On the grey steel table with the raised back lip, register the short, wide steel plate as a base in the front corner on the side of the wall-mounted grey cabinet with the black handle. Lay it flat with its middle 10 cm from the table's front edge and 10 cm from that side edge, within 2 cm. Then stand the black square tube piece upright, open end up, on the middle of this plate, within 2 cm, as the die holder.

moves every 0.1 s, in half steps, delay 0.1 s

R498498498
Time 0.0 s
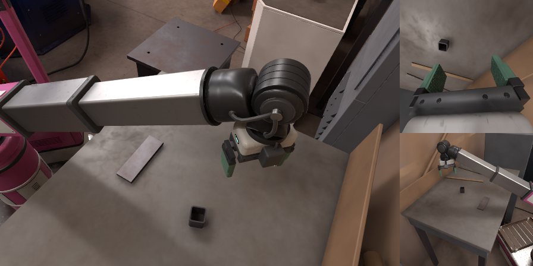C553 R531610317500600500596500527094e509571323

R492500501500502498500
R486502505500504496500
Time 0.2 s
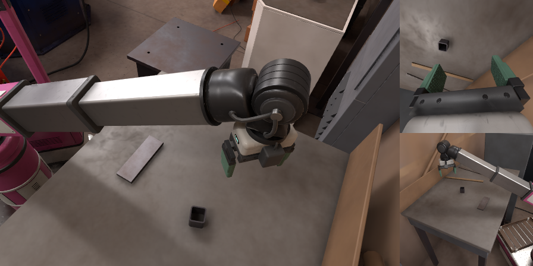C553 R531610317500600500596500527094e509571323

R465510514498510496500
R444520524498518498500
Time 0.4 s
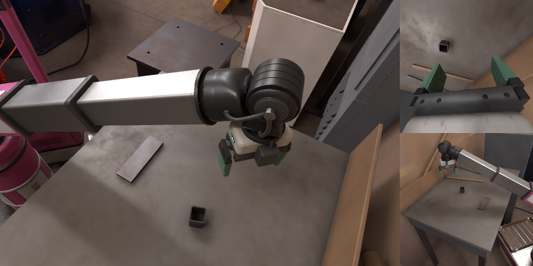C553 R530610317502600500597498525094e508572324

R424528533500524498500
R413530536502528498500
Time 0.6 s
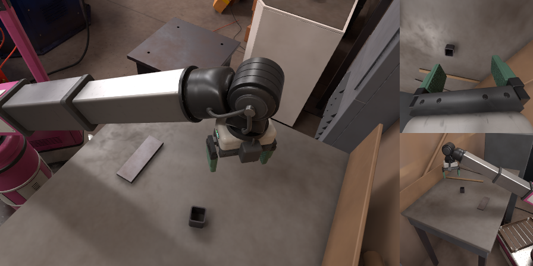C553 R523613321503600499599498517094e502574327

R409534540502530498500
R411536540500530500500
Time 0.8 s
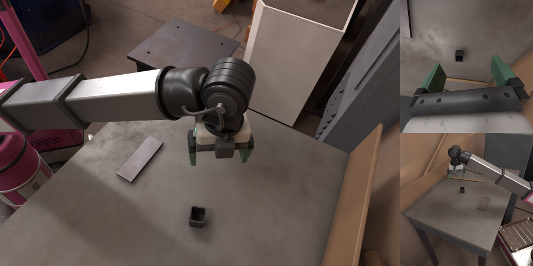C553 R514617325503600499600497506094e493578331

R411538540500530500500
R411540540502530500500
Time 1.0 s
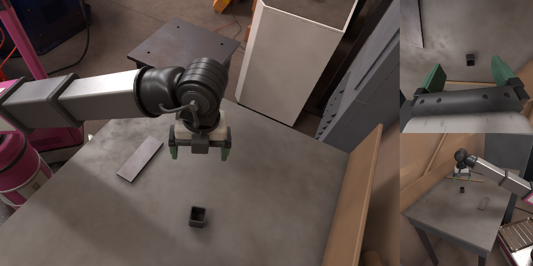C553 R504621329503600499600497495094e483582335

R409542542502530500500
R411542542502528500500
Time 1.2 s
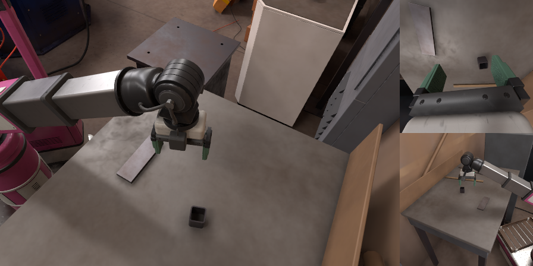C553 R495626334503600499599497484094e474587339

R413544540502528500500
R415548538502530500500
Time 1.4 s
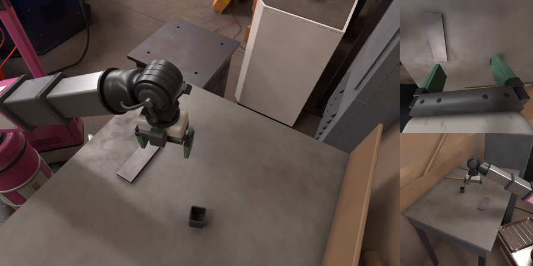C553 R485631338503600499596497474094e464592344

R423552535502528500500
R434556529502526502500
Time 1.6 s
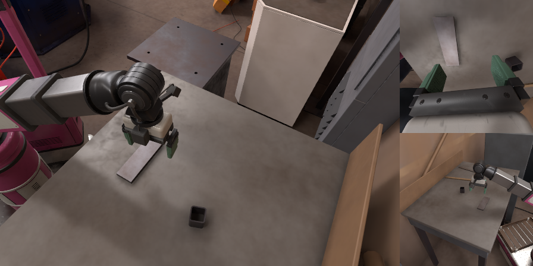C553 R477636343503600499593497463094e455597348

R453550519502520502500
R473540510500514500500
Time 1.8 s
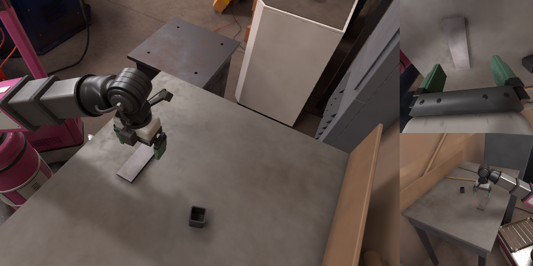C553 R470643346502600500589498454094e448603351

R490524503500508500500
R496508502
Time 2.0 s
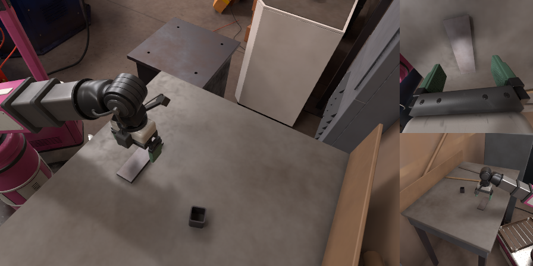C553 R468647347503600499587497451094e445607352

hold
hold
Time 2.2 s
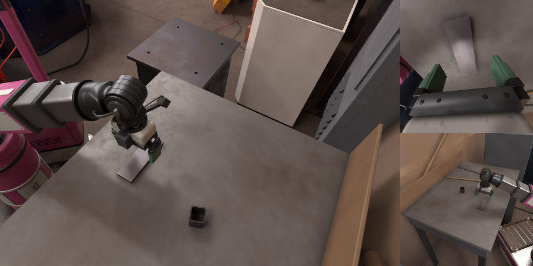C553 R468648347502600499587498450094e445609353

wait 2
R496496498
R496494496
hold
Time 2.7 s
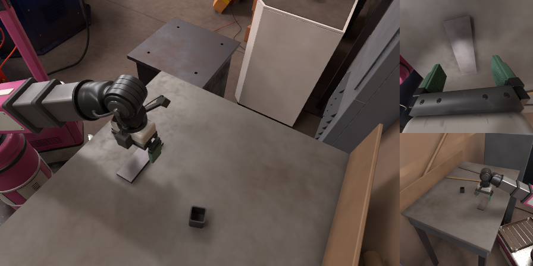C553 R468647347502600499587498450094e445609353

hold
R498500498500500500495
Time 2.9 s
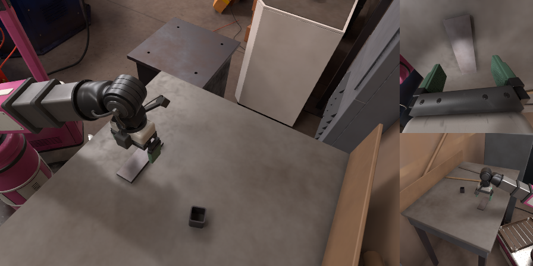C553 R468647346502600499587498450094e445608352

R496512500
R496528500502500502491
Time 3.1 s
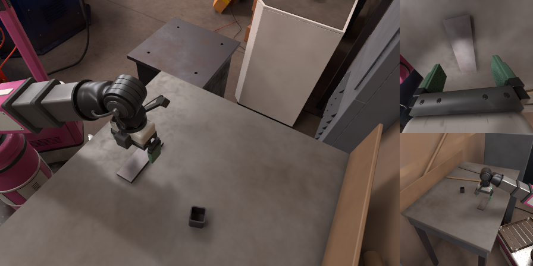C553 R468647346502600499587498450093e445608352

R496546502
R498556500502498502494
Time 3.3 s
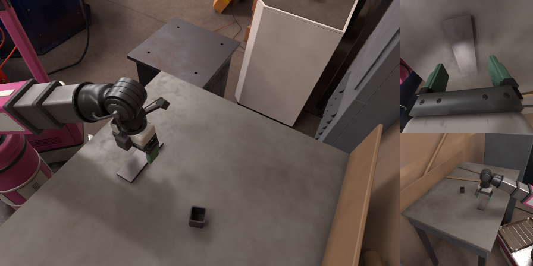C553 R468650347502600500587499450084e445611352

R498546500500498502500
R500530498
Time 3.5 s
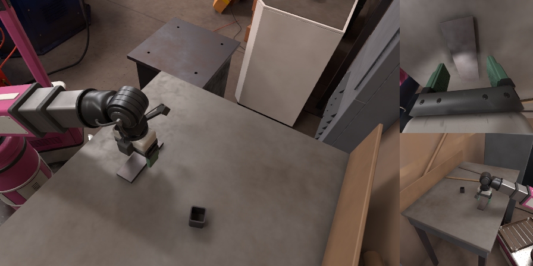C553 R468657347501600500587500451078e445617353

R500512498
hold
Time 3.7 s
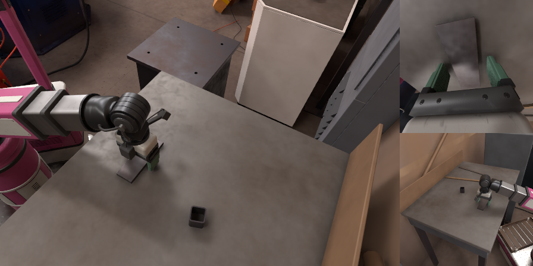C553 R468660347500600500587500451078e445620353

hold
R498498500500500500460
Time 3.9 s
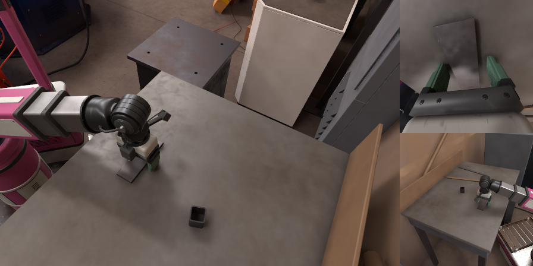C553 R468661347500600500587500451078e445620353

R498498500500500500460
R498498498500500500460
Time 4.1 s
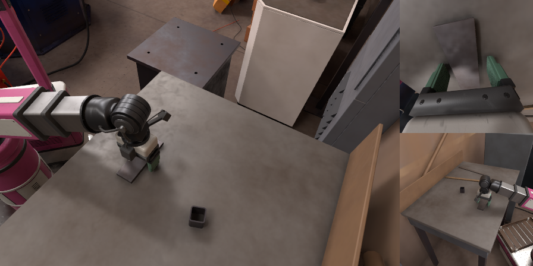C553 R468661347500600500587500451074e445620353

R498498498500500500460
R498496498500500498490
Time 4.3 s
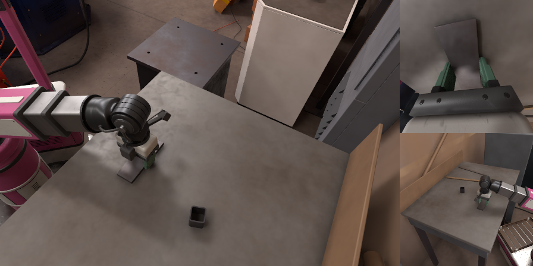C553 R468661347500600500587500451050e445620353

R498486498500500498490
R500476502500500500490
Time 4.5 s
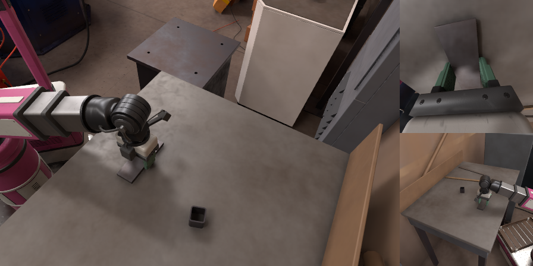C553 R468661347500600500587500451050e445620353

R505464520
R509460543
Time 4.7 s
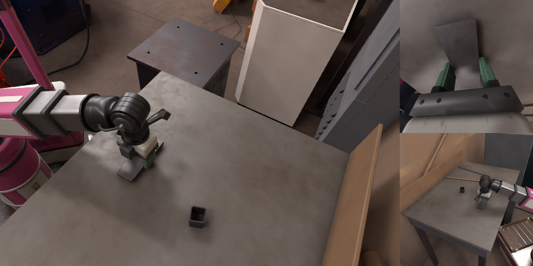C553 R468659347500600500587500451050e445619353

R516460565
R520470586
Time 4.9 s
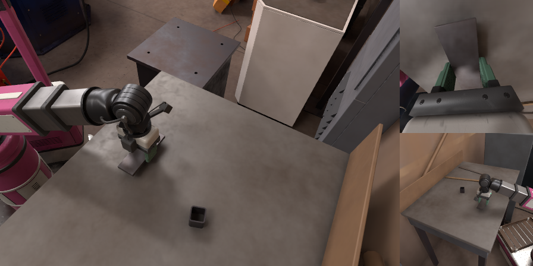C553 R469656352500600500587500451050e446616357

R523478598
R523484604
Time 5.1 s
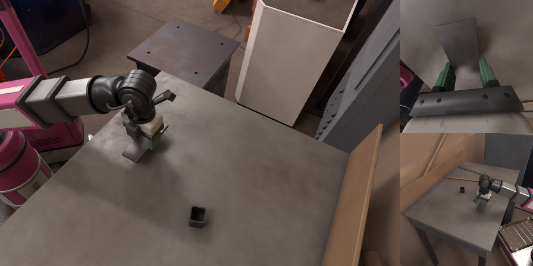C553 R471653361500600500587500451050e448613364

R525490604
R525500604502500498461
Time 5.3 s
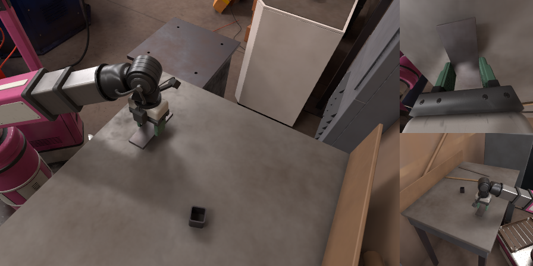C553 R474651372500600499587500451039e451612374

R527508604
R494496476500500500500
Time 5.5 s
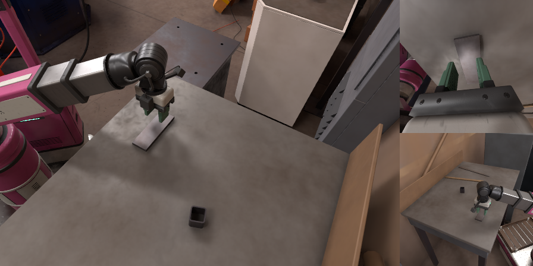C553 R477651383500600499587500451040e454612383

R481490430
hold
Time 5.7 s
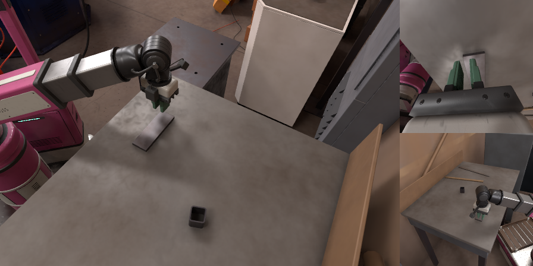C553 R478652385500600499587499451001e454612385

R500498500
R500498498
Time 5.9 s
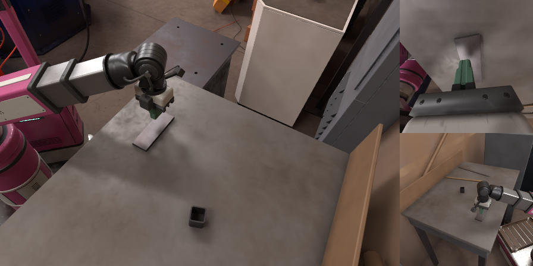C553 R476651380500600499587500451000e453612381

R498498498500500500540
R496498498500500500540
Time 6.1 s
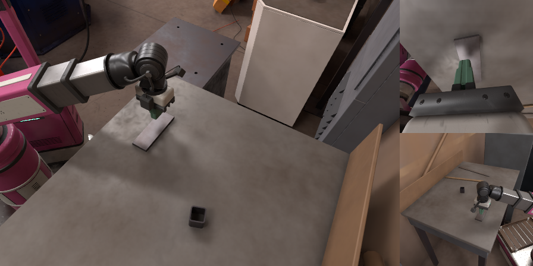C553 R477651380500600499587500451000e453612381

R498496498500500500540
R498496498500500500540
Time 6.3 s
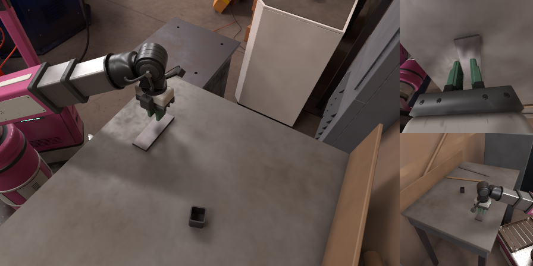C553 R476651380500600499587500451033e453612381

R498498498500500500540
R498498498500500500513
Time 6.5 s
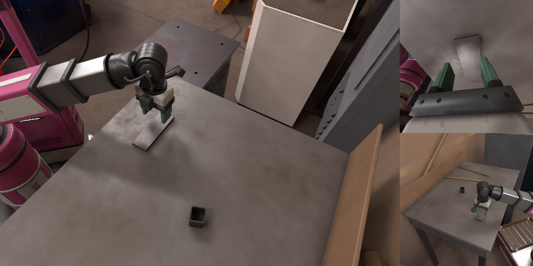C553 R476651380500600499587500451071e453612381

R498498496
R497500488
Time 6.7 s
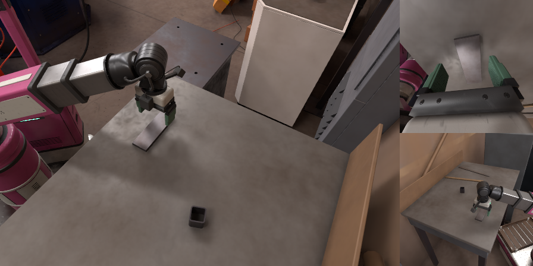C553 R476651380500600499587500451084e453612381

R494506476
R489514459502502500500
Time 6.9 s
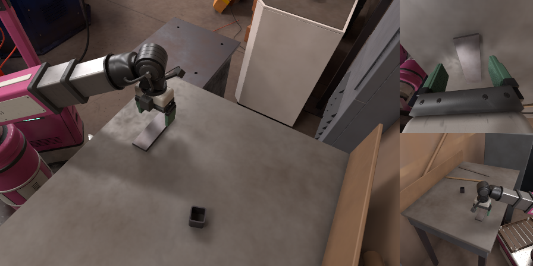C553 R476651379500600499587500451084e453612380

R487520451
R491528463
